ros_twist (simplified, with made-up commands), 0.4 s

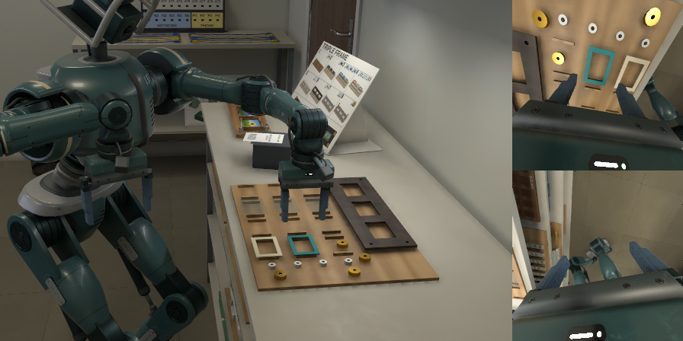R 319 -272 940, 0 0 -100, -44 -90 0, 110. L 591 10 889, 0 0 -100, -77 -64 0, 72. Base. Camera 1120 -1107 1513, -46 80 -39, 86 51 3

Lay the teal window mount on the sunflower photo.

right_twist: {linear: {x: 0.000, y: 0.000, z: 0.000}, angular: {x: 0.00, y: 0.00, z: 0.00}}
right_gripper: {position: 0.110}
left_twist: {linear: {x: 0.005, y: -0.008, z: -0.085}, angular: {x: 0.00, y: 0.00, z: 0.00}}
left_gripper: {position: 0.072}
cmd_vel: {linear: {x: 0.000, y: 0.000}, angular: {z: 0.000}}
